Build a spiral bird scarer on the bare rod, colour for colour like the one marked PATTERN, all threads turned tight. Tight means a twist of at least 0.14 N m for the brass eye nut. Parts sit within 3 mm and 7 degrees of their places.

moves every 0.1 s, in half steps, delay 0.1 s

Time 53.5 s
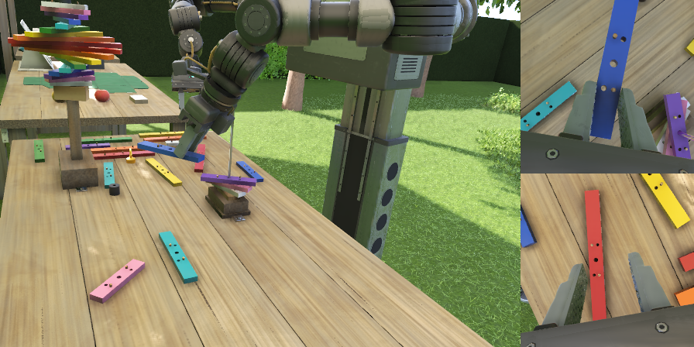C521 R454576552510591459403500476042e431495637 L468563443453586517536501593023e560495415

L574402542502450498500e526426492
L572414568500450498500e496406510
L564438586500454498500e466382534
L554456592500458498500e446366556
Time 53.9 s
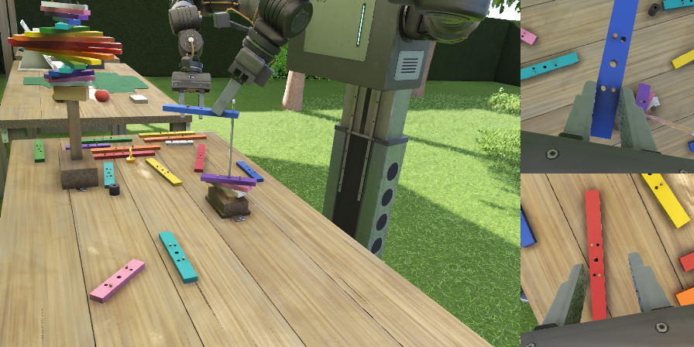C521 R454576552510591459403500476042e431495637 L485541452449586499497500600023e565474415

L548478580500466498500e444376568
L544492562500472498500e450394572
L536504538500480498500e464434552
R500498498 L526506520500488498500e476468532
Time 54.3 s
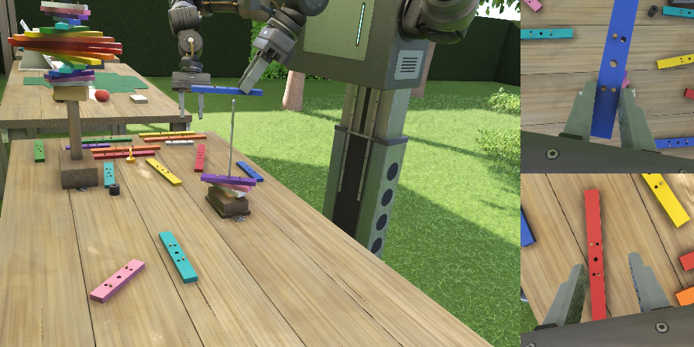C521 R454576552510591459403500476042e431495637 L494537466451586487475500597023e555454427

L514506508502494498500
hold
hold
hold
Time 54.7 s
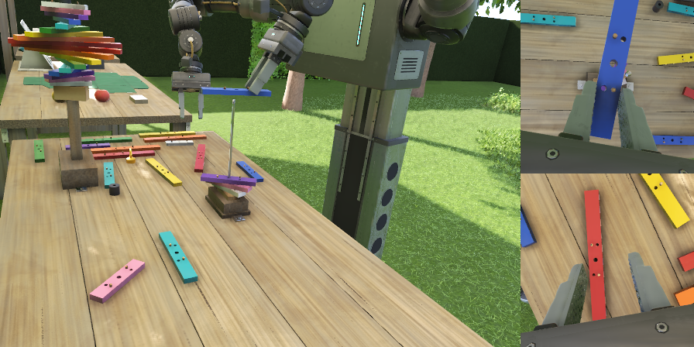C521 R453576552510591459403500476042e431495637 L497538468452587486471500596023e554453429

hold
hold
L496504518
L492510534500498500500
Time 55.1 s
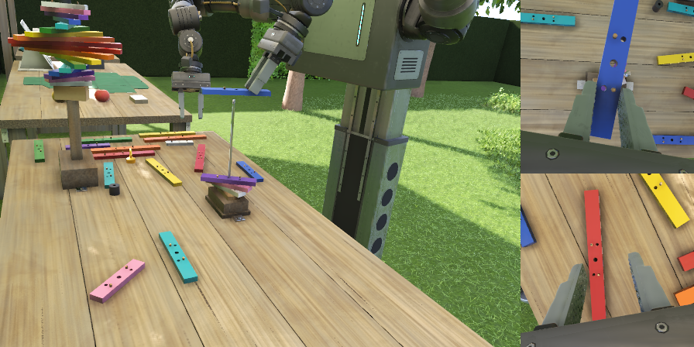C521 R454576552510591459403500476042e431495637 L497538468452587486471500596023e553453429

L494514534
L496516520
L500518506
L502524498
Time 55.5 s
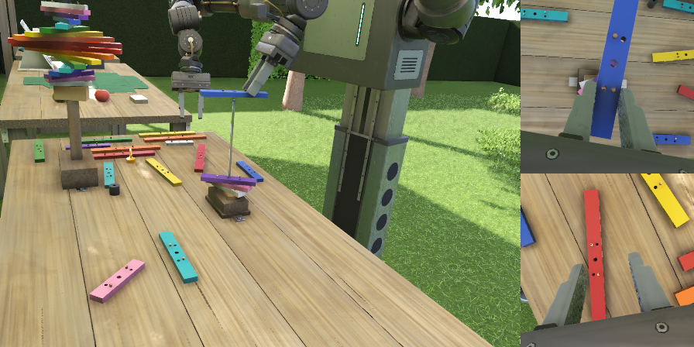C521 R453576552510591459403500476042e431495637 L495540474452587485470500595023e547454433

L502538496
L500558498
L498580502
L500598500e466582500
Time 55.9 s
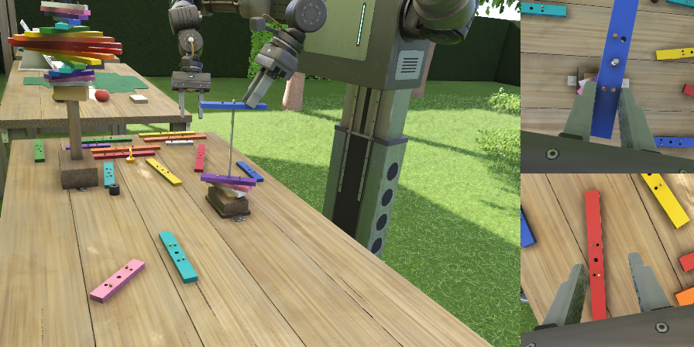C521 R454576552510591459403500476042e431495637 L496550473452587485470500595023e543463432

L500608500
L502610500
L502606498
L502604500
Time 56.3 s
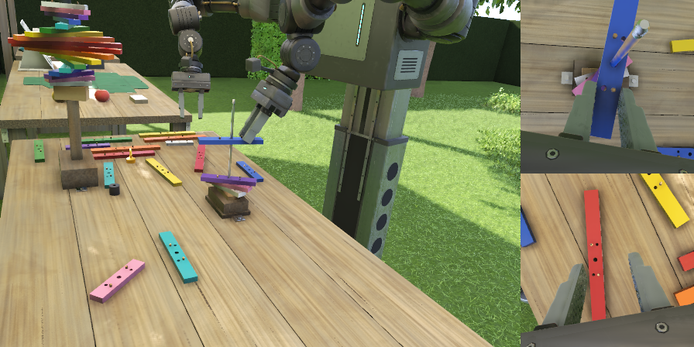C521 R453576552510591459403500476042e431495637 L495571474452587485470500595023e538483431

L500580500
L502548500
L502522500
L500510500500500500519
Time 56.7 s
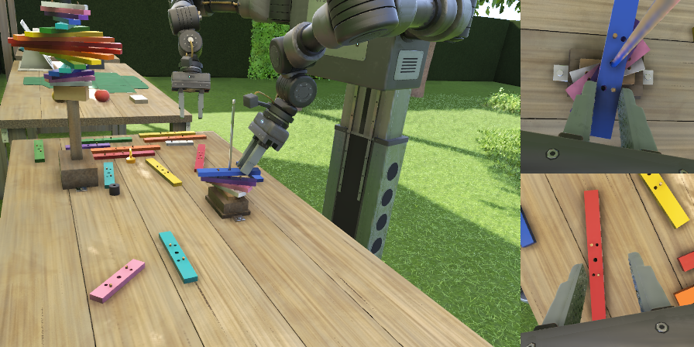C521 R453576552510591459403500476042e431495637 L495585473452587485470500595023e539496430

hold
L500500500
hold
hold
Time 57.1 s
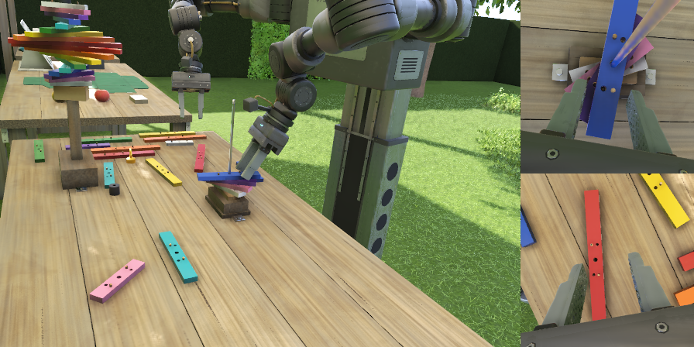C521 R453576552510591459403500476042e431495637 L495586473452587485470500595042e539496430

hold
L500490500
L502480500500502500500
L516466498500506500500
L534458494500514498500e524456476
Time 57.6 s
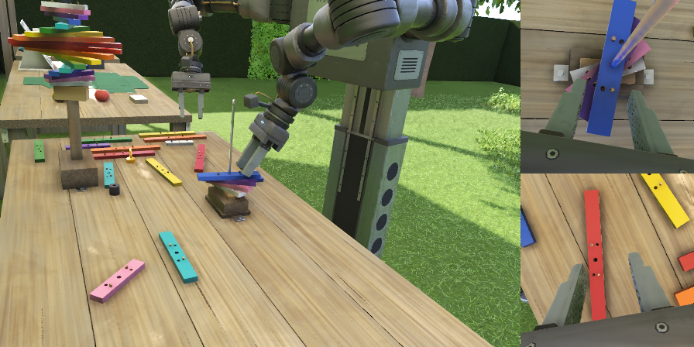C521 R453576552510591459403500476042e431495637 L496582473452587486471500596042e540493429

L560454474500524496500
L580458450500532496500
L588466424502540494500
R504498498500500500500 L588474406502542494500
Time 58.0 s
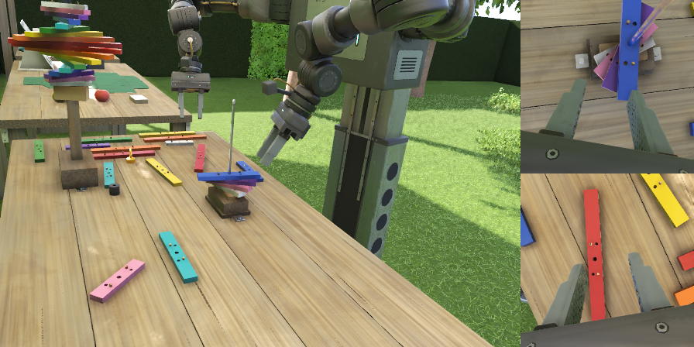C521 R453576552510591459403500476042e431495637 L510574465453588495492501600042e563488414

L597482403500544494500
R500500500 L604490415500542496500e720510465
L608500437500538496500e690508491
L606508453500534496500e662512507
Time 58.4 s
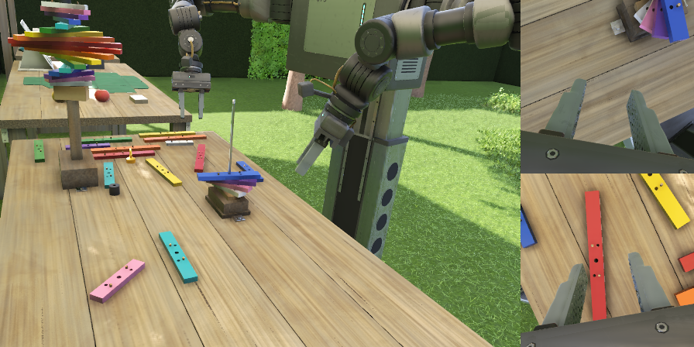C521 R454576552510591459403500476042e431495637 L528572449456589507517500599042e598490405

L592516468498528496500e622512515
L574518482498522498500
L550516492500516498500
L532514498500510498500
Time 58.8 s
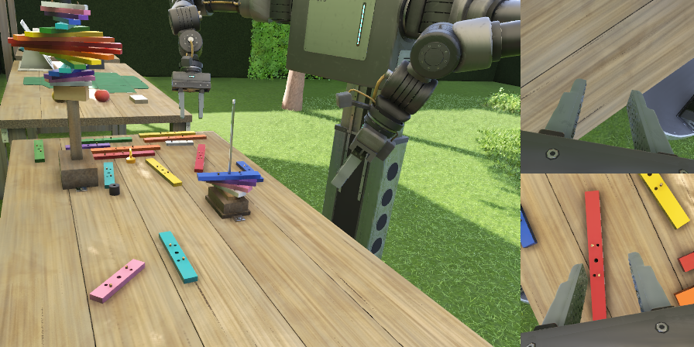C521 R454576552510591459403500476042e431495637 L546575443460590515536500593042e627492408

L514508500
hold
hold
B500500499
B500500489
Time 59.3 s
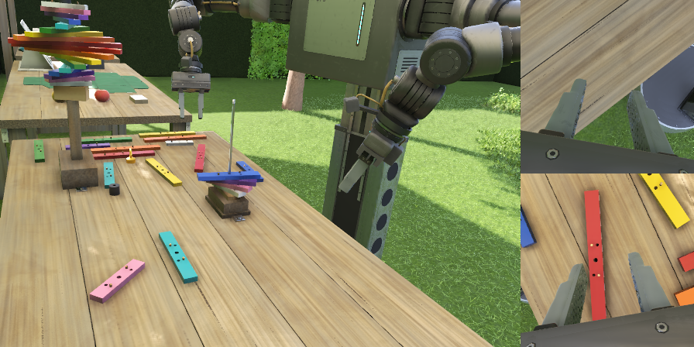C521 R453576552510591459403500476042e431495637 L548576443461591516537500593042e629493409

B500500472
R500500504 B500500455
L496498502 B500500443
B500500441
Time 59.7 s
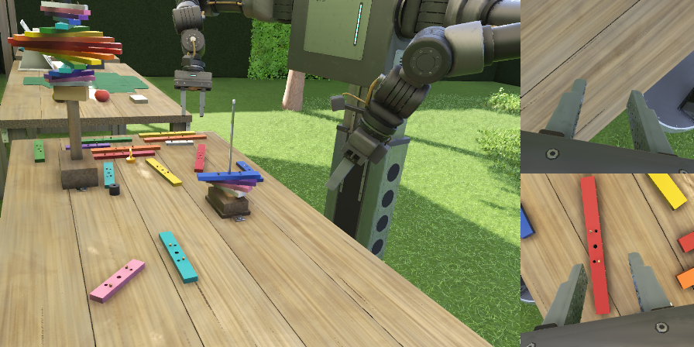C521 R453576563506591458401500485042e441495654 L537576446462590520546500589042e610493403

R500500502 L498500502 B500500445
B500500457
B500500475
R500500496 L502500498
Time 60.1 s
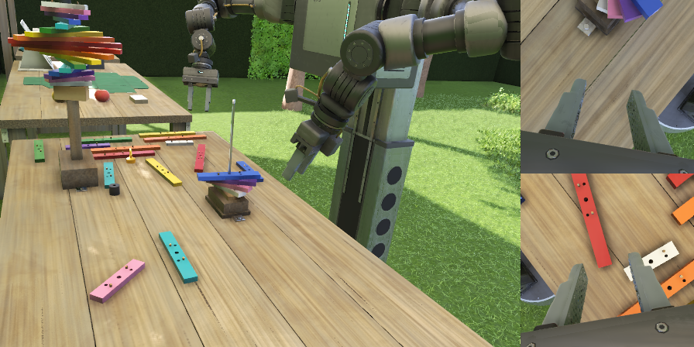C521 R455576582500591458400500501042e455495671 L519576453466591525559500581042e589493400

L504500496
hold
hold
hold
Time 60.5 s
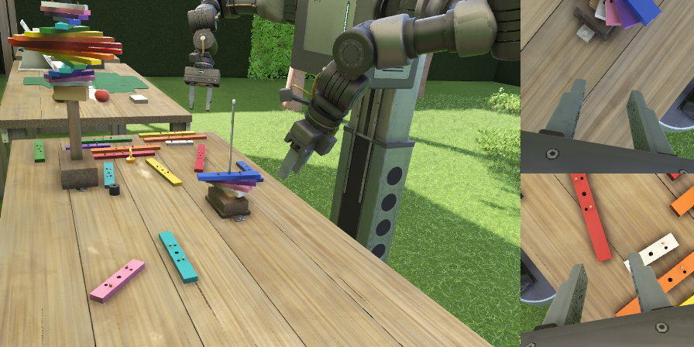C521 R455576582500591458400500501042e455495670 L520576453466591525559500581042e589493400

R490500500500504500500 L492500498498502498500
R478500498500510500500 L484500490496504496500
R456500494498518500500 L468502482494508492500
R434502490498528500500 L450504472490510486500
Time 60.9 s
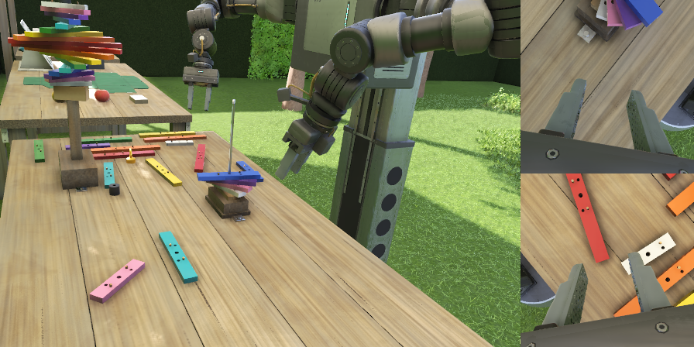C521 R452576582498591458400500505042e454495670 L518576452468592524561500579042e585492400

R408504488496540500500 L430506462484516480500
R388508485496548502500 L412508454480520478500
R370512483496556502500 L398514445476522476500e350474537
R362516483496560502500e470504456 L390520437472524474500e338472555
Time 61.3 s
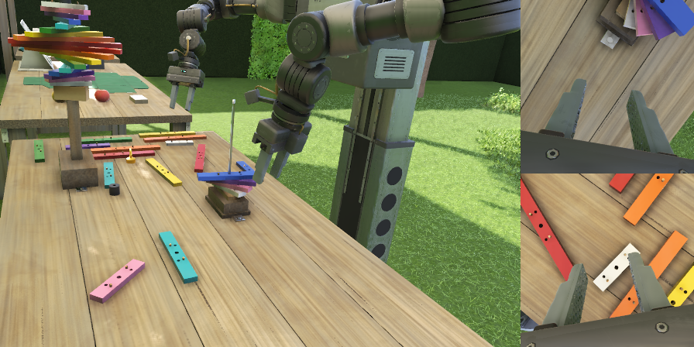C521 R433577579486590458406500533042e451496665 L503578444483597517570500572042e560488404

R358524483496562504500e466510448 L386528433468526474500
R360530485496562504500e464512438 L388532433468526476500
R372542487496560504500 L398540439468524478500
R386544489498556506500 L410544448470522482500
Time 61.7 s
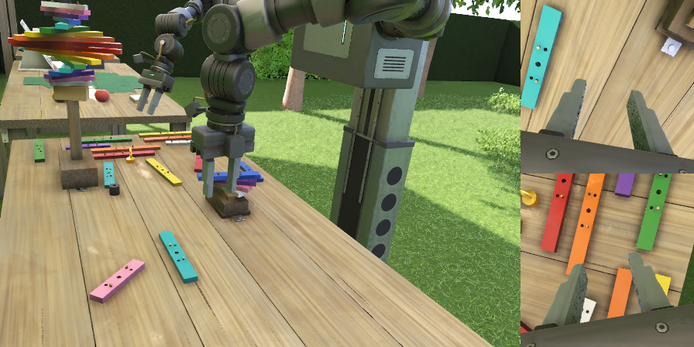C521 R405583576468588465428501569042e444499653 L481583431502600498581500558042e528487420

R412546492498546506500 L432546458474520486500
R434540494498536504500 L450542466480516490500
R460532498500526502500 L470532478486510494500
R478522498500516502500 L482520486490506496500
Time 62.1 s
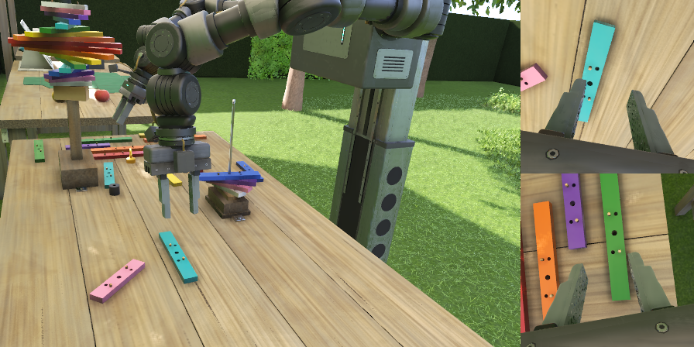C521 R388591575457587475451501587042e441505643 L467592423511598482588499548042e512494436

R490510498 L492510492
R496502500500502502500 L498504498
hold
R502500500
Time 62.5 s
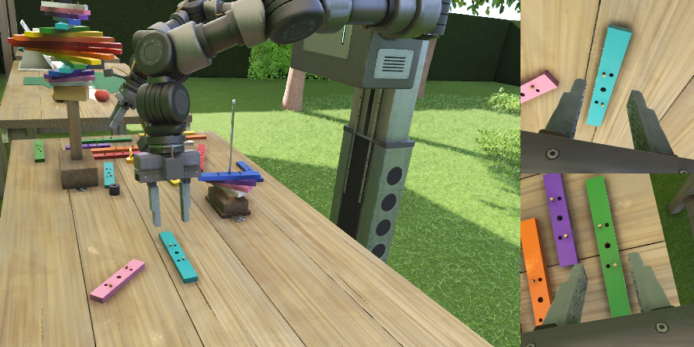C521 R386593575455587478455500590042e440506642 L466594422512597479588500547042e511496439

hold
hold
L500520498
L500538498498500500500
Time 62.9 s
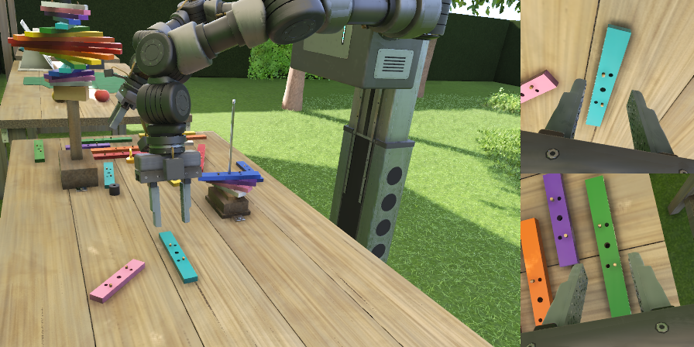C521 R386594575455587478455500590042e440506641 L466595422511597479588500547042e511496439

L502546498
L500540500
L500532500
L500524500
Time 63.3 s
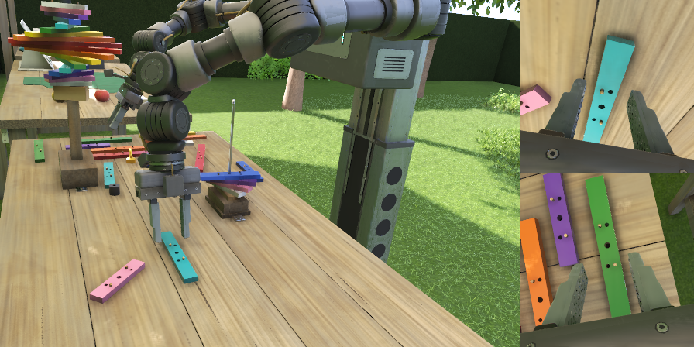C521 R386594574455587478455500590042e440506641 L466603422512597478589500547042e509503441

L500514500
L500508500
hold
hold
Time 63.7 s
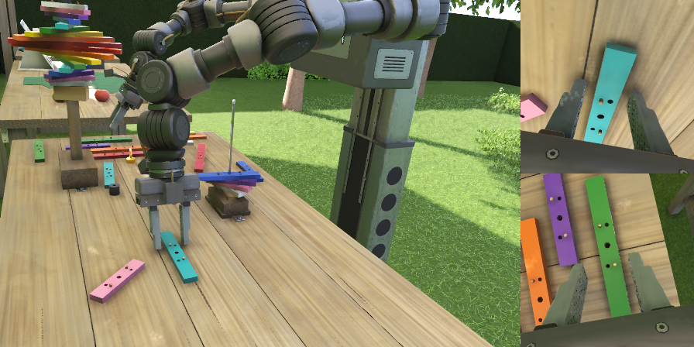C521 R386594574455587478455500590042e440506641 L466605422511597478588500547042e509505442

L500500500500500500460
L500500500500500500460
L500500500500500500462
hold
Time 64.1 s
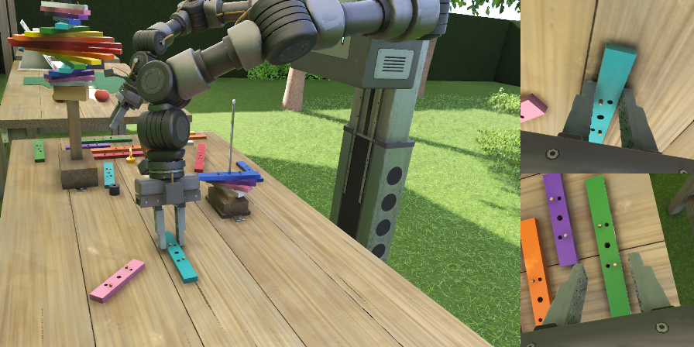C521 R386594575455587478455500590042e440506641 L466605422512597478588500547023e509505442

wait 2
L500490500
L500478500500502500500
L502458502500508500500
L504436502500516500500
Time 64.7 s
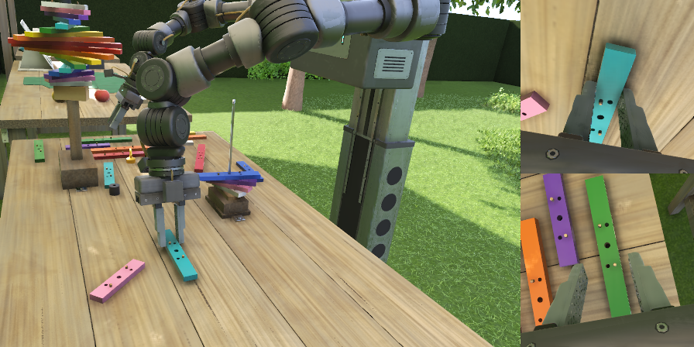C521 R386594574455587478455500590042e440506642 L466603422511597478589500546023e510501440

L508412508500530500500
L512396518502542500500
L522382530500552500500
L532376540500558498500
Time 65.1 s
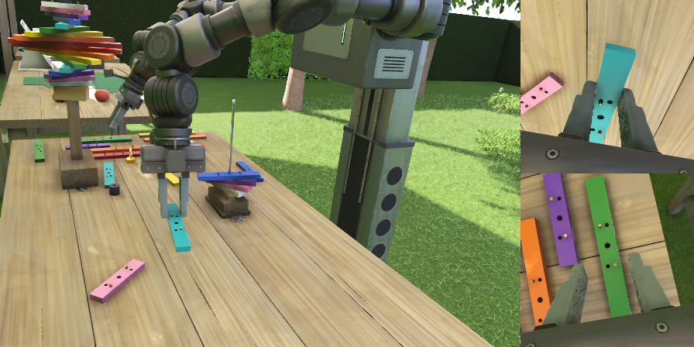C521 R386594574455587478455500590042e440506642 L467585424505597476597501524023e516483432

L542378552500562498500
L548386560502560498500
L554392568500560498500
L558400572500560498500e554412492
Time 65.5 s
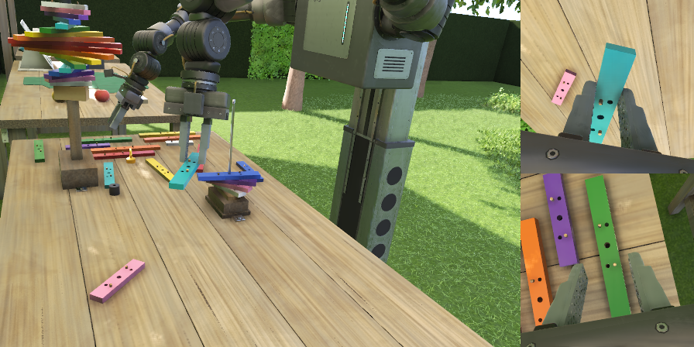C521 R386594575455587478455500590042e440506641 L476561435495597476598501482023e528463427

L564408578500560498500e552418498
L570416586502560498500e550426502
L572434588500556498500e540440506
L570452586500554498500e528450512
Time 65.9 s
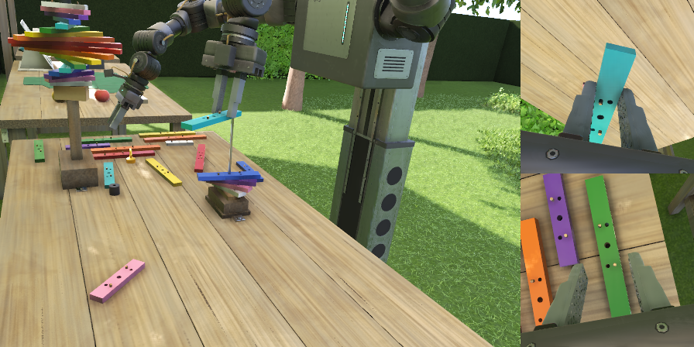C521 R386594575455587478455500590042e440506641 L488543451485597479583501444023e537448427

L560472574500544498500e516464512
L548488560502534498500e506476512
L532500542502524498500
L520504528502516498500
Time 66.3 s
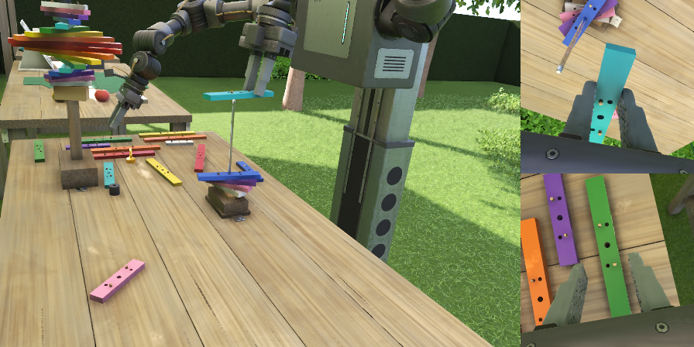C521 R386593575455587478455500590042e440506641 L500538464480597484564500423023e539442429

L510504514
hold
hold
hold
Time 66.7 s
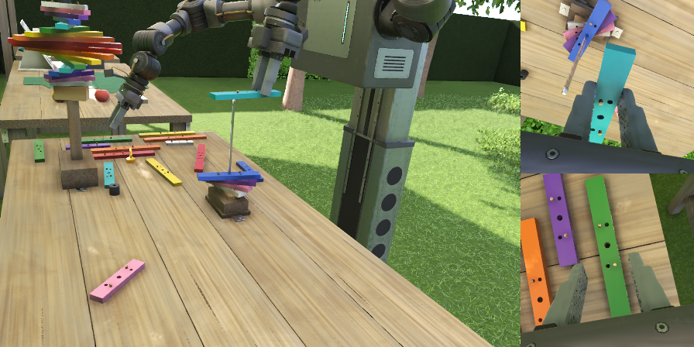C521 R386594574455587478455500590042e440506641 L502538467480597486560500420023e539442429

R500510502 L490502516
R502524502 L478504532
R500532502 L470504542
R498532502 L468506542
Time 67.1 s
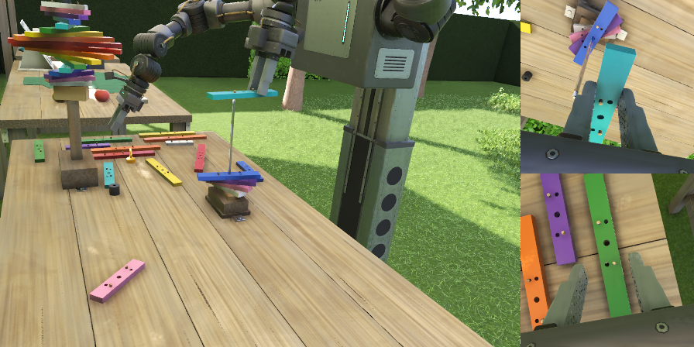C521 R387596575455587478455500590042e440507641 L499539471481597486560500420023e536442432

R500528500 L478510530
R502524498 L488514516
R502520498 L498518506
R502518500 L500524500
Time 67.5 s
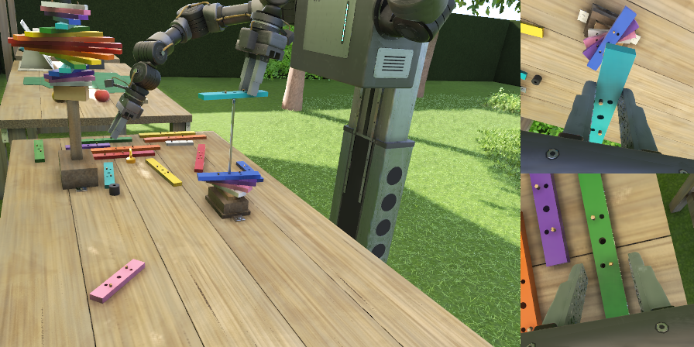C521 R386603575455587478455500590042e441511640 L495542476481597485560500420023e528444438

R500512500 L500538500
R500508502 L500556500e472536504
R500506500 L500576500e462556504
R500502500500500500460 L500590498e456576504
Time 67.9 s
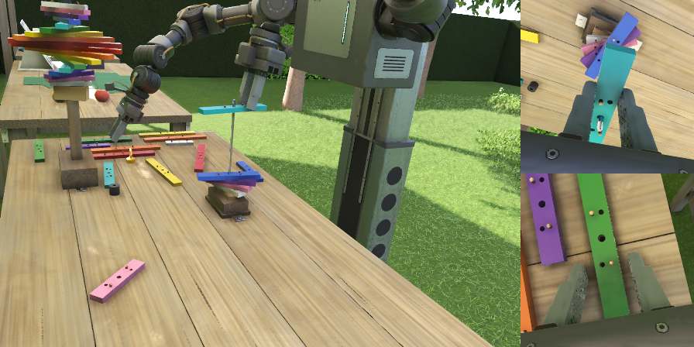C521 R386605575455587478455500589042e441512639 L495552476481597485560500420023e522451438

R500500500500500500460 L500598498e458586498
R500500500500500500460 L500600500
L502600500
R500500500500500500473 L502596500
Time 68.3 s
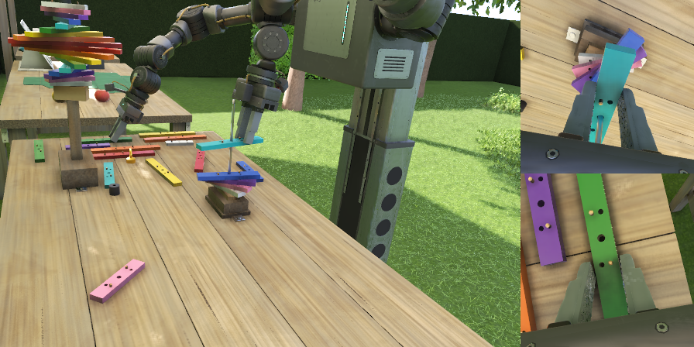C521 R386605575455587478455500589024e441512639 L495573476481597486560500420023e514470438

L500572500
L500548500
L500524500
L502512500498500500519
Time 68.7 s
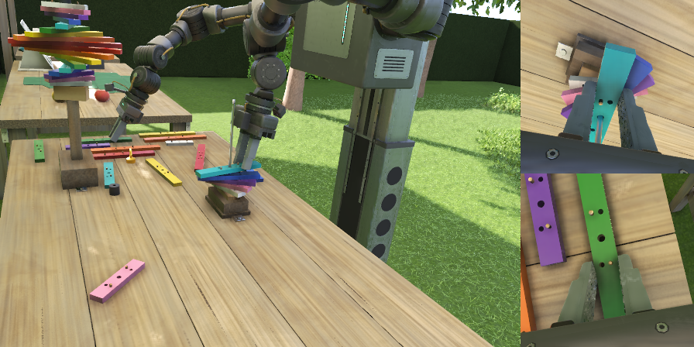C521 R386605575455587478455500589023e441512639 L495584476481597486560500420023e512481437

hold
L500500500500500500500
hold
hold
